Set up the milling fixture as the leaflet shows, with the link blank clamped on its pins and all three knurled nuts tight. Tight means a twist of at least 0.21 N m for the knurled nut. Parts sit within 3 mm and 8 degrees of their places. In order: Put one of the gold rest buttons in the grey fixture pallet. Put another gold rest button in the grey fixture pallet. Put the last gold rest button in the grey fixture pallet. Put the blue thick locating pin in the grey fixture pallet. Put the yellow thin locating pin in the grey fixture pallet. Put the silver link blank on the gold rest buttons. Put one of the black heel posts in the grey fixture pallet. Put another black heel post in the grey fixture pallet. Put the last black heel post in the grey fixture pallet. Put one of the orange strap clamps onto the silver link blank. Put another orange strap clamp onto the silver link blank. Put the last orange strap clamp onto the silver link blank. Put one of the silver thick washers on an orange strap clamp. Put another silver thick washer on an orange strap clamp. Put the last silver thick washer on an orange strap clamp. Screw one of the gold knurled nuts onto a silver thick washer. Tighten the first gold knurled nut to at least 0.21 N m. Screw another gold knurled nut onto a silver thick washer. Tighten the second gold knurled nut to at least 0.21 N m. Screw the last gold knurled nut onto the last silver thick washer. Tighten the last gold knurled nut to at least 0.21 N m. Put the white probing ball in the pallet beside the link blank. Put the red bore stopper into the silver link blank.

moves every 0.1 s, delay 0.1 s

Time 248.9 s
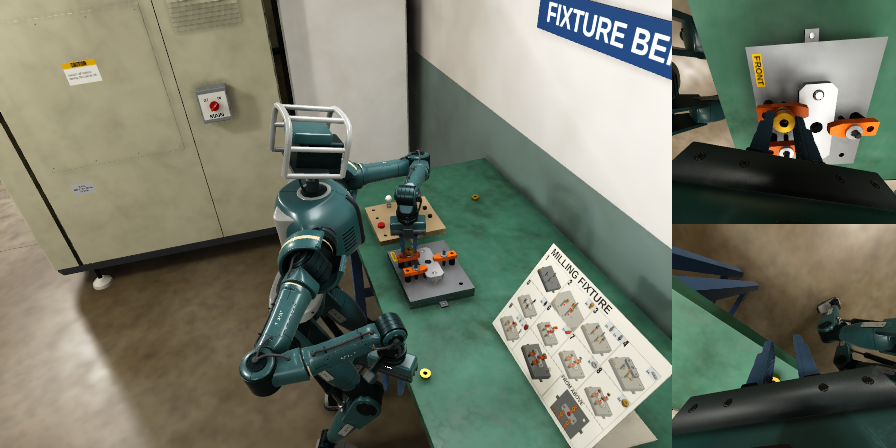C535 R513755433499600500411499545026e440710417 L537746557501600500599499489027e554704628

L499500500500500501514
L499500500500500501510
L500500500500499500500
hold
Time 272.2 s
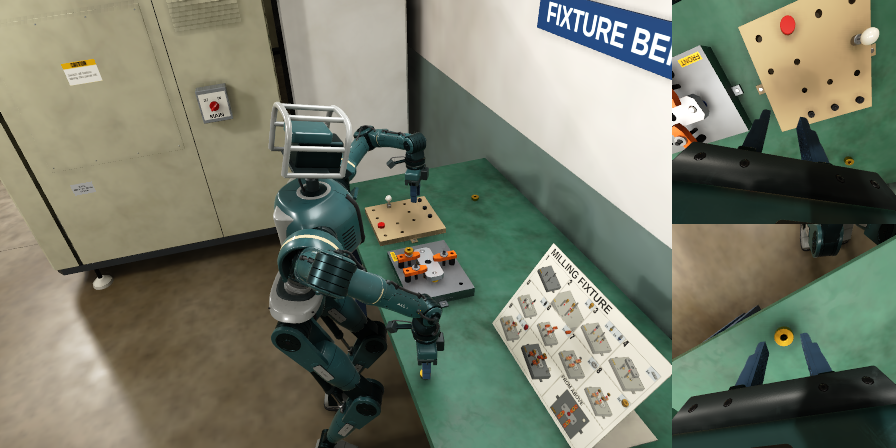C535 R535760451499600500506500600045e486653430 L550731614500600500536500593038e511696675

R499515500
R499515500
R500510500
R501507500
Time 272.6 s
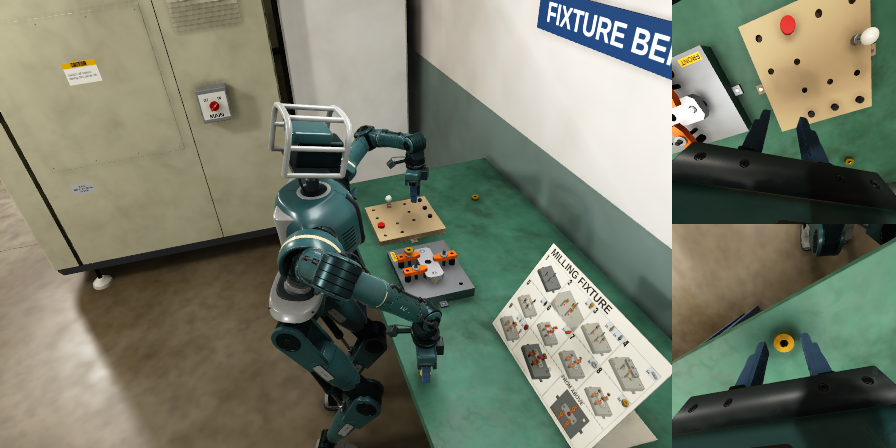C535 R535765451499600500506500600045e489655429 L550731614500600500536500593038e511696675

R501507500e502507497
R500505500e500506496
hold
hold
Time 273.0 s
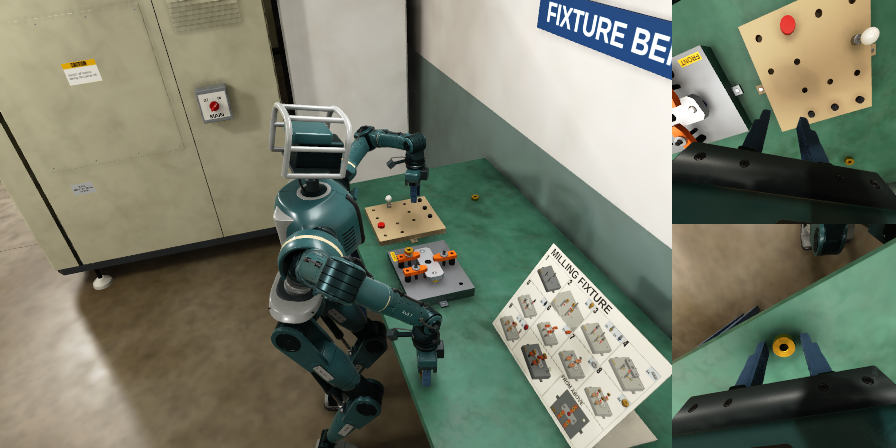C535 R535768451499600500506500600045e490657428 L550731614500600500536500593038e511696675

R500500501500500500460
R500500500500500500460
R500500500500500500460
hold
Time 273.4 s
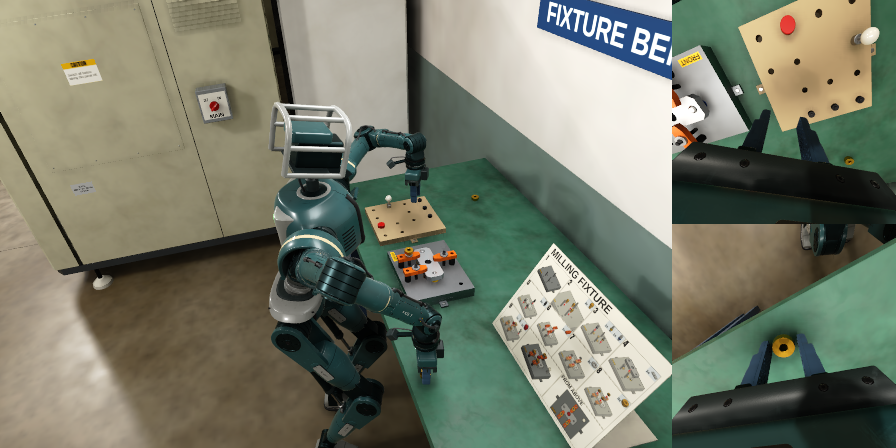C535 R535767451499600500506500600032e490657428 L550731614500600500536500593038e511696675

hold
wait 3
Re495506494
Re488518485
Re482528478
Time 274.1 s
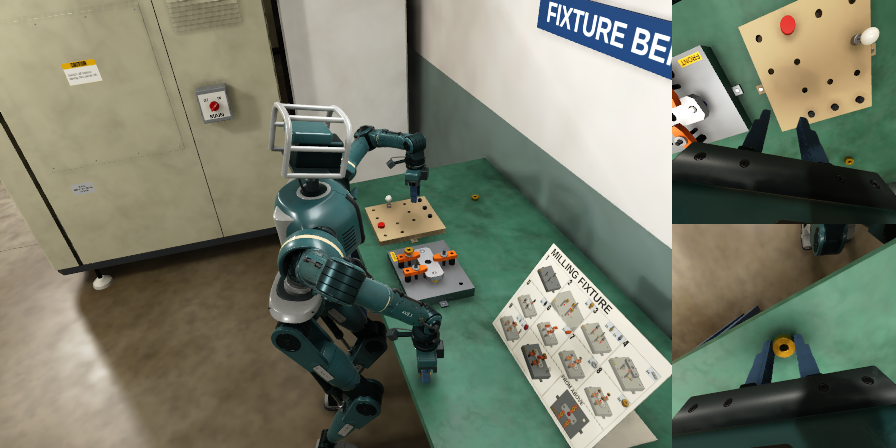C535 R535767451499600500506500600028e489658428 L550731614500600500536500593038e511696675

Re482532478
Re482532480
Re484534483
Re487533487
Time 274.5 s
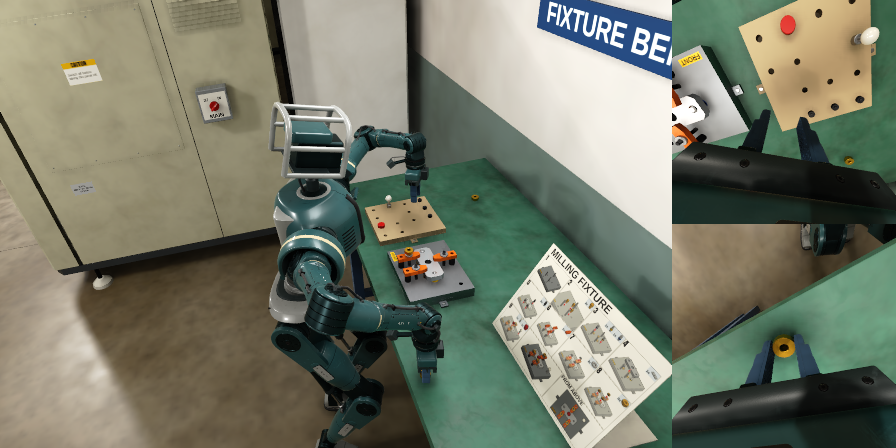C535 R535767451499600500506500600028e482671419 L550731614500600500536500593038e511696675

Re489530490
Re490527492
Re492523494
Re492521495
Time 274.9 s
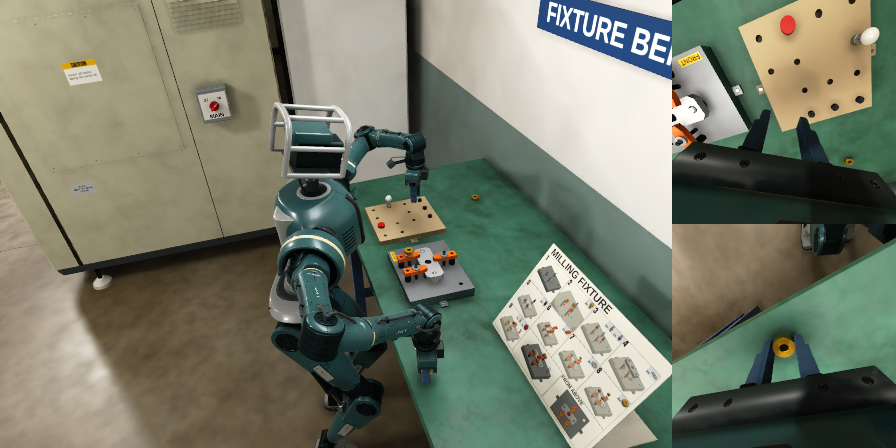C535 R535767451499600500506500600028e477683415 L550731614500600500536500593038e511696675

Re495518497
hold
hold
hold
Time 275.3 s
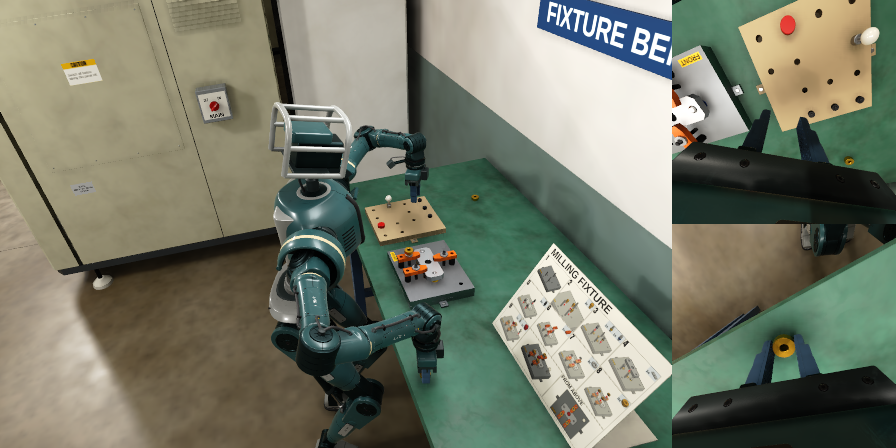C535 R535767451499600500506500600028e474690413 L550731614500600500536500593038e511696675

R500493500
R501484500e496493500
R501470500e495488501
R502458500
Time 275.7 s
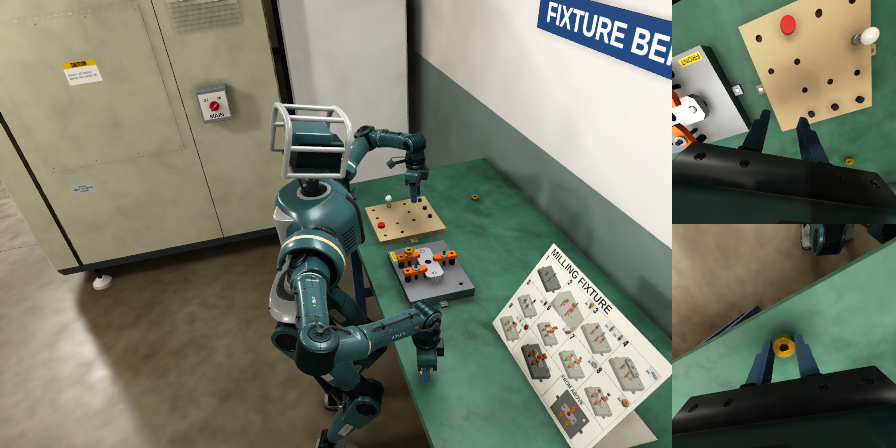C535 R535765451500600500506500600028e474689413 L550731614500600500536500593038e511696675

R500450499
R500450499
R500456500
R500467501
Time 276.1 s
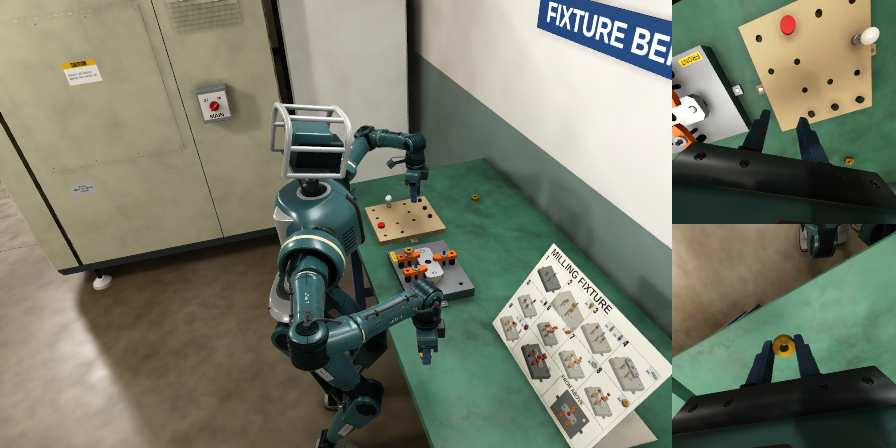C535 R535745451500600500506500600028e470685414 L550731614500600500536500593038e511696675

R500482501
hold
hold
R501500500
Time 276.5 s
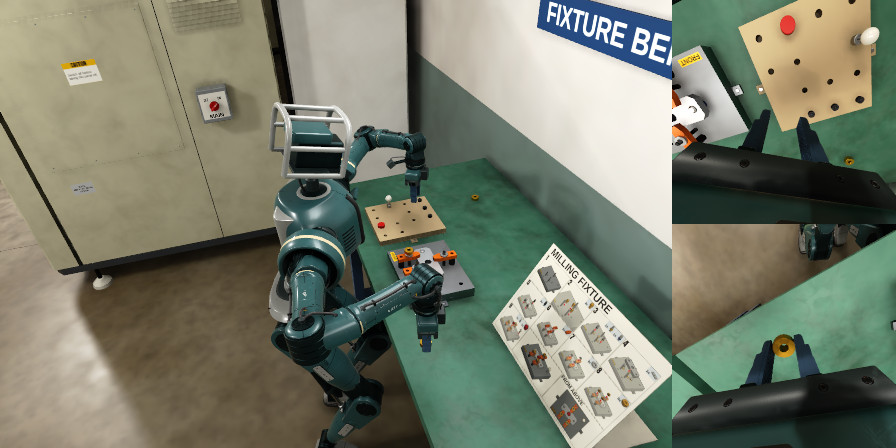C535 R535736451499600500506500600028e470683414 L550731614500600500536500593038e511696675

hold
B499503501
B498508502
L500500501 B496515504
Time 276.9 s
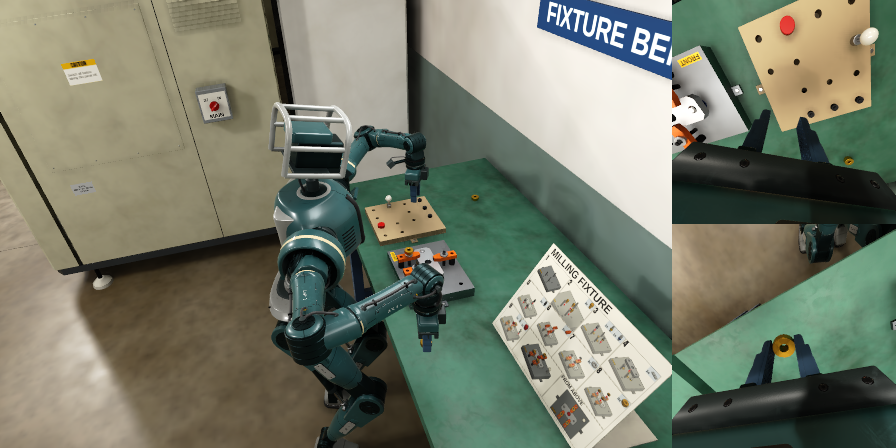C535 R535736452499600500506500600028e470682414 L550731615500600500536500593038e511696675

B494521505
B492527507
B491530508
B490534509
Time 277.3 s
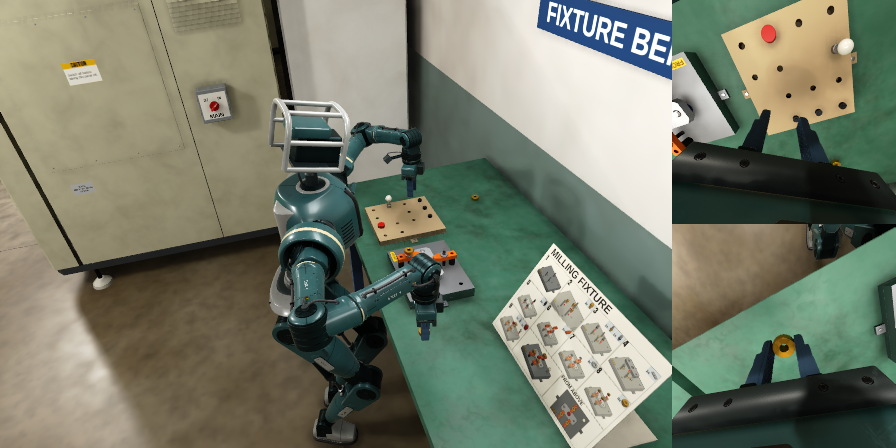C535 R536736462499600500504500600028e471682423 L547731626500600500534500594038e508696684

B489536509
B488537509
B489536509
B490535509
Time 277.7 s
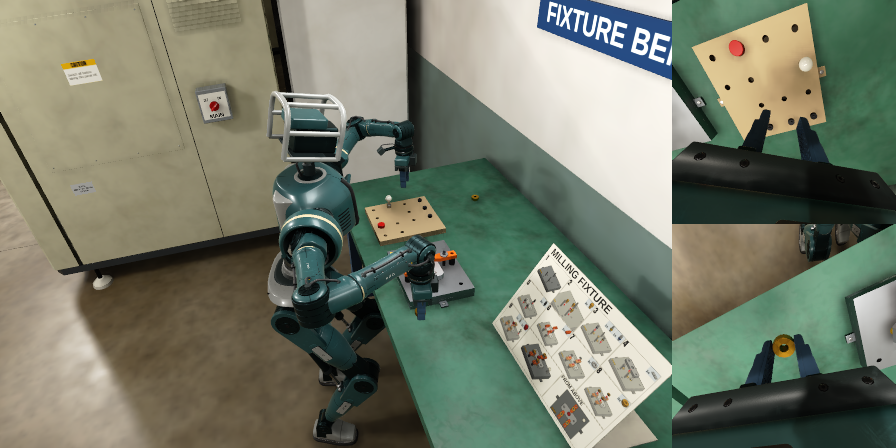C535 R535736480499600500502500600028e472682438 L543731644500600500532500595038e502696701

B491533508
B491529507
B492525506
B494520505
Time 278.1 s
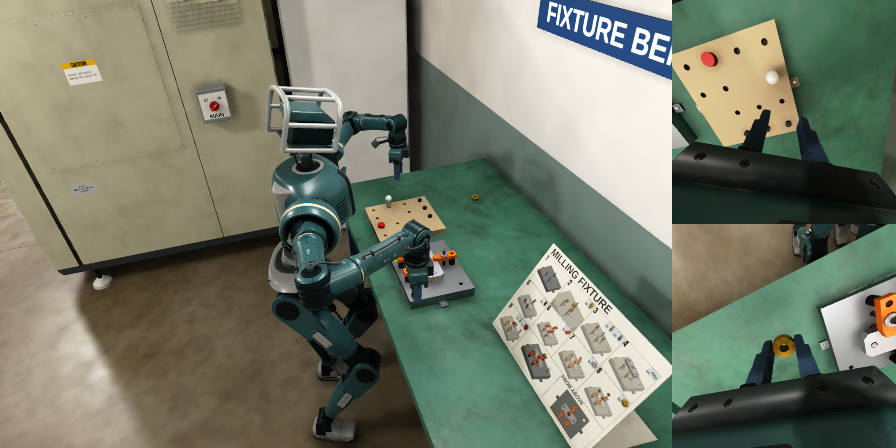C535 R535736495499600500500500600028e472682453 L538731659500600500530500596038e496696716

B496514503
B498507502
hold
hold
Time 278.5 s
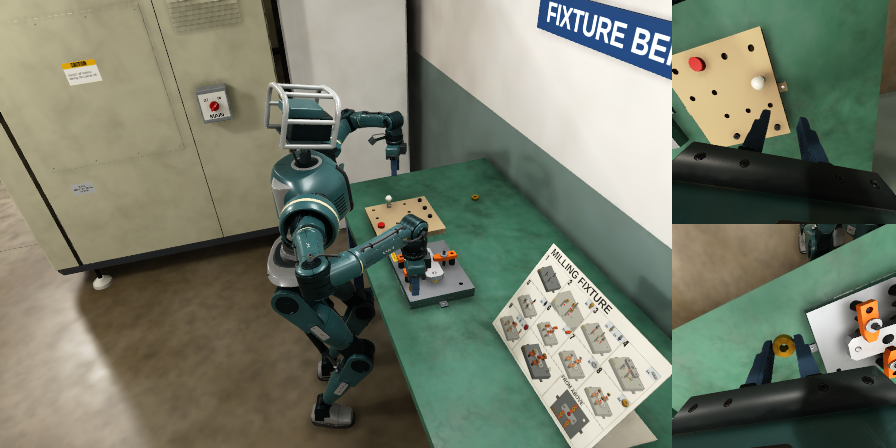C535 R534736501499600500499500600028e472682459 L536731665500600500529500596038e493696723

hold
hold
hold
R501500506500486500500
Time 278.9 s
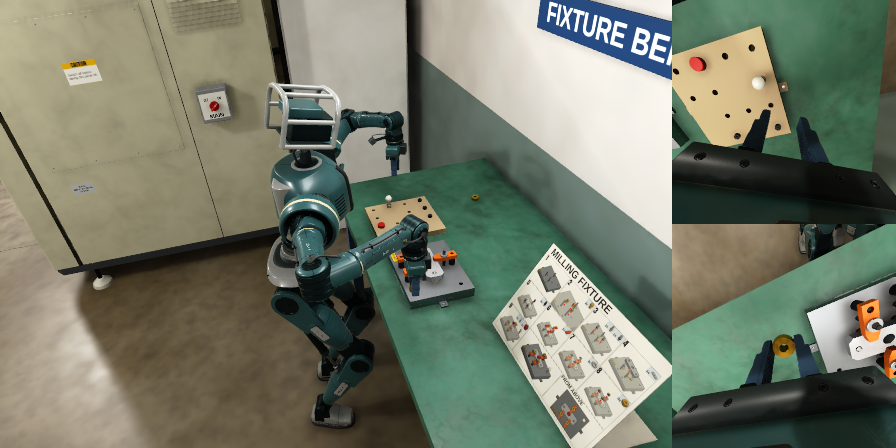C535 R534736501499600500499500600028e472682459 L537731665500600500529500596038e493696722

R502501513500471500500
R502501516500461500500
R502501515500457500500
R502501514500455500500
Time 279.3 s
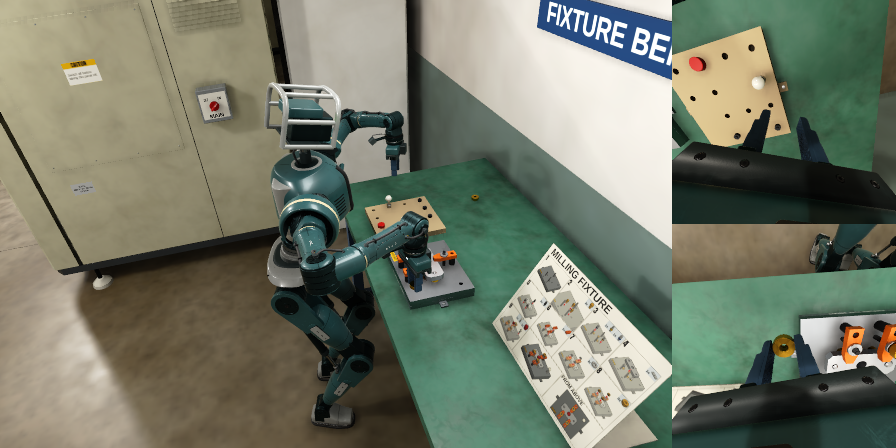C535 R535737506499600500458500591028e475679460 L537731665500600500529500596038e493696722

R502501514501455500500e510497503
R502501514501456500500
R502501513500455500500
R502500514500455499500
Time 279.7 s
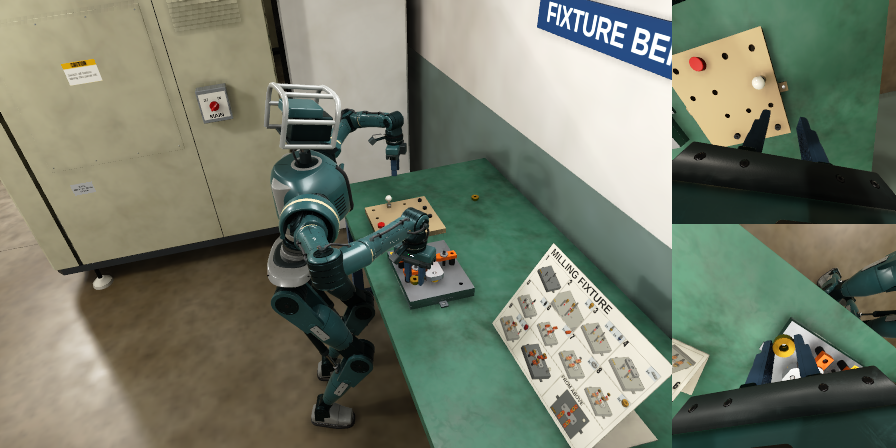C535 R536737511499600500411499547028e480677462 L537731665500600500529500596038e493696723

R502500514500455500500
R502501514500454500500e512497505
R502502514500454500500
R502501514501455500500
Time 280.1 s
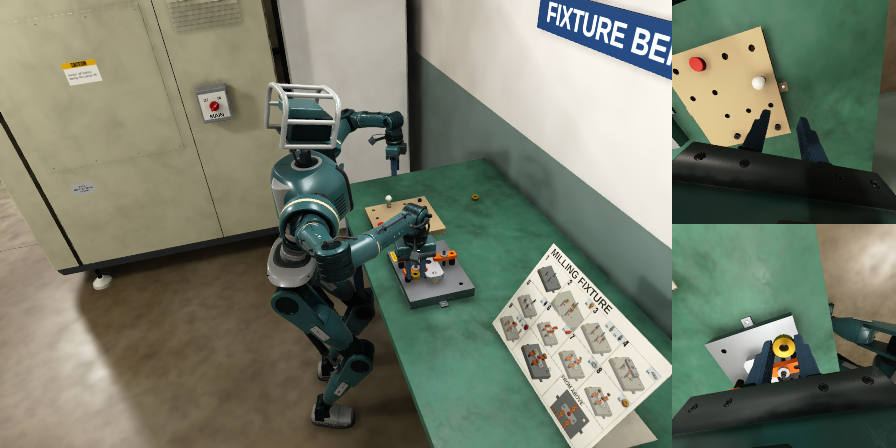C535 R538738517500600499402499483028e485674464 L537731665500600500529500596038e493696723

R502501515501455500500
R502501514500455500500
R502501514500454500500e512499506
R502500513500455500500e510494507
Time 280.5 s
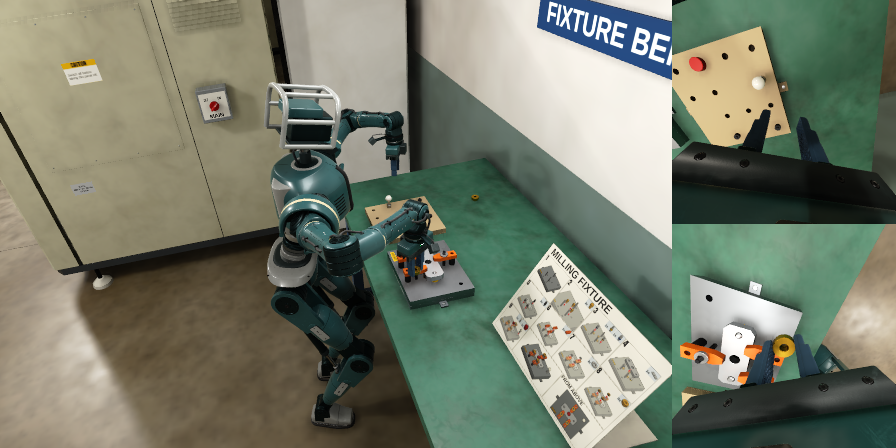C535 R539738523500600499432499426028e490672467 L537731665500600500529500596038e493696723

R502501513501455500500e510491509
R502501514501455499500e510493508
R502502514500455500500e512496508
R502502514500454500500e511491511
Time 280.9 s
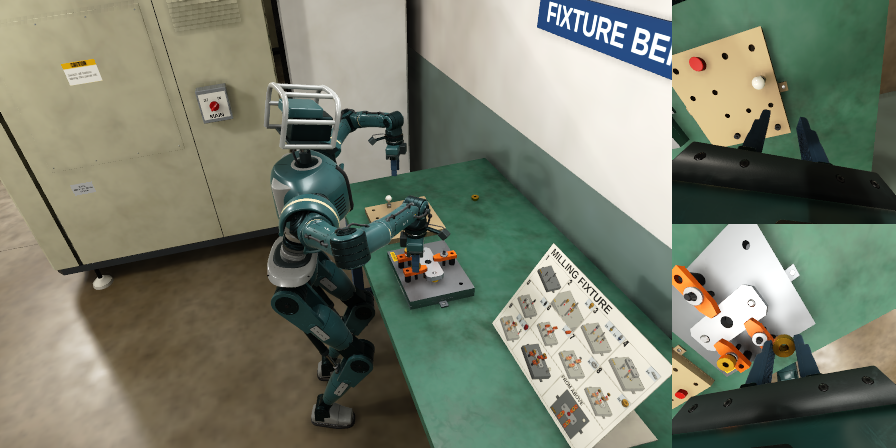C535 R540739529500600500491500400028e494670470 L537731665500600500529500596038e493696722

R502501514500454500500
R501501514500454500500
R502502514501457500500
R502504514501469500500
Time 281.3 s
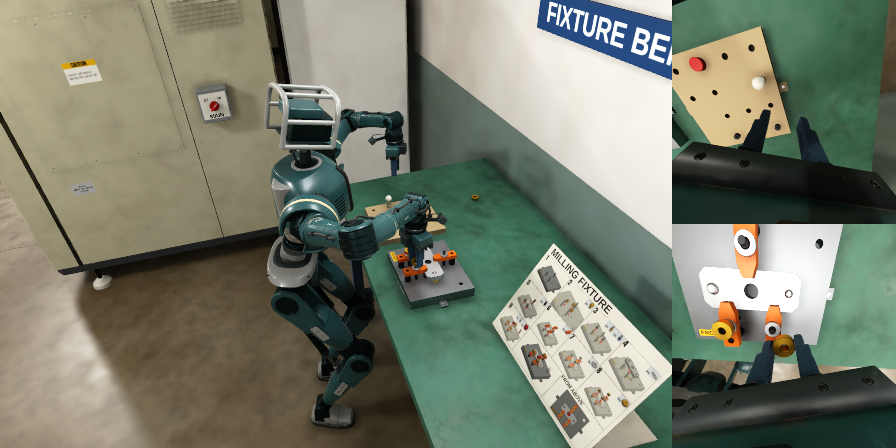C535 R541740535500600500554500416028e499667474 L536731665500600500529500596038e493696722

R501506513500482500500
R501504509500492500500
hold
hold
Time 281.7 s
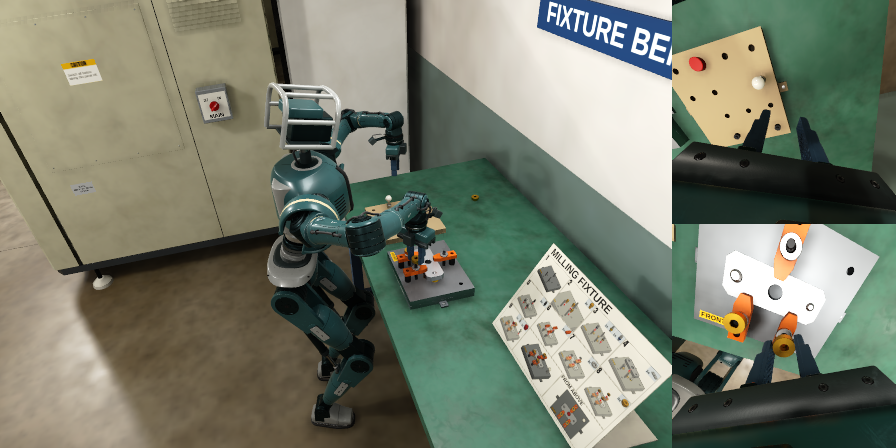C535 R541741540500600500572500431028e504667477 L537731665500600500529500596038e493696722

hold
R499503499
R498506498
R499508498
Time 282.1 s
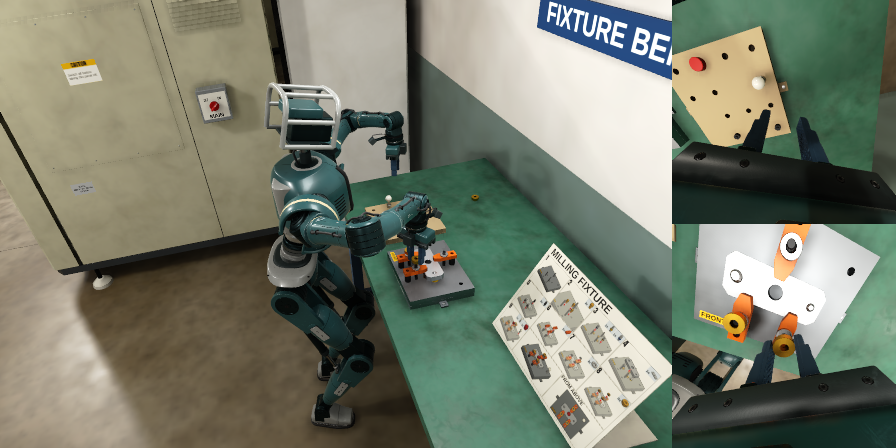C535 R541742540500600500572500431028e504667477 L537731665500600500529500596038e493696722

R500508499
R500507500
R500506500
hold
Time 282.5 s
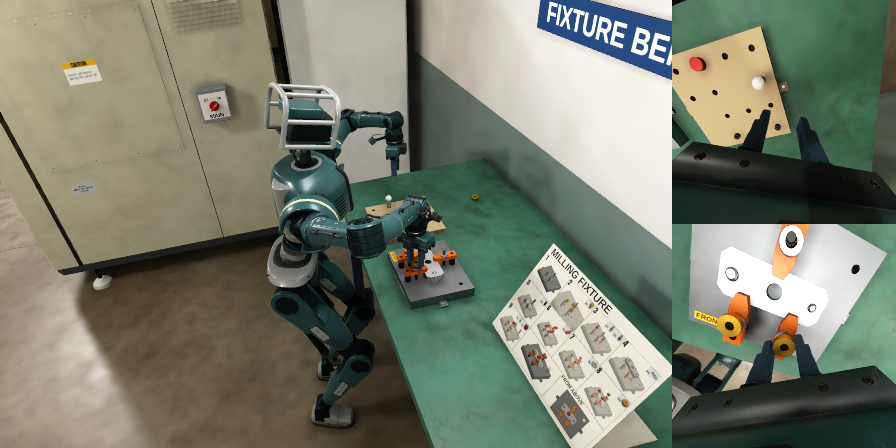C535 R541745539500600500572500431028e504668477 L536731665500600500529500596038e493696722

hold
hold
R500503500500523500500
R500503499500546500500e500496502
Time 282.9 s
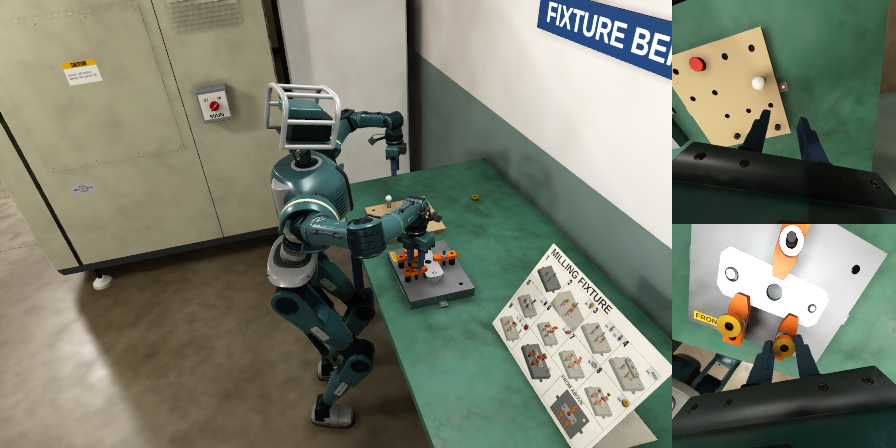C535 R541745539500600501570500429027e504668477 L536731665500600500529500596038e493696723

R500503499499556500500
R500503499499558500500
R500503499500559500500e500494504
R500503499500558500500
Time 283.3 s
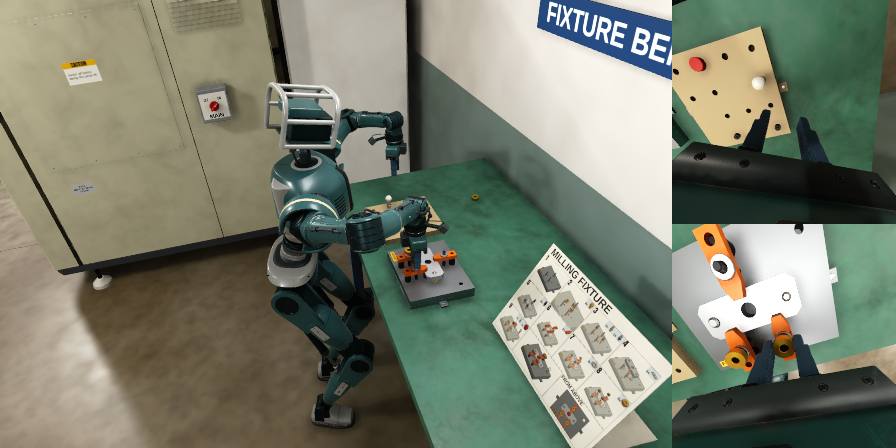C535 R541745539501600500498500400027e504665478 L536731665500600500529500596038e493696723

R500503499500558500500
R500503499500558500500
R500503499500558500500
R500503499500558501500e500492506
